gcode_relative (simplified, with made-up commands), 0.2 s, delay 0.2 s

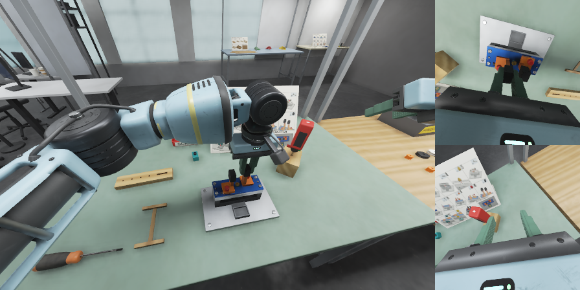R 523 -422 313, 71 -11 -70, -15 -99 0, 54. L 474 -86 156, 2 2 -100, -17 98 2, 17. Base. Head 0 40. Camera 192 0 486, 76 0 -64, 0 -100 0

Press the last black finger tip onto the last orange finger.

T2 G91 G1 X1.1 Y0.0 Z-9.1 A0.0 B0.0 C-0.5 S0.0
